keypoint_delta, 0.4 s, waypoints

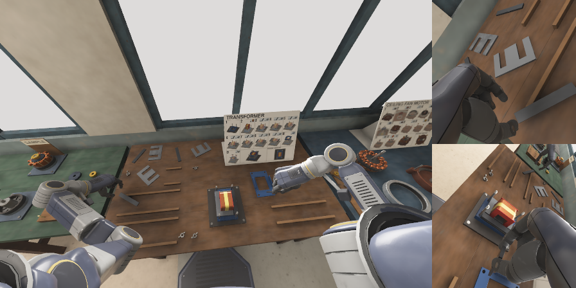R 248 549 226, -3 100 0, -100 -3 -9, 5, tips 15 33 125, 15 62 125, 7 45 63, -10 43 56, -22 42 51. L -478 671 280, 0 100 0, -43 0 -90, 18, tips 15 -24 124, 15 -70 126, 6 -43 74, -10 -40 66, -21 -40 59. Base. Camera 1541, 0 76 65, 100 0 0

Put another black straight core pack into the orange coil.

R358481511494501500505501501t501513496i502487496m500500500r500500500l500500500 L500500500501500504497500496t500500500i500500500m500500500r500500499l499500500 B500500500
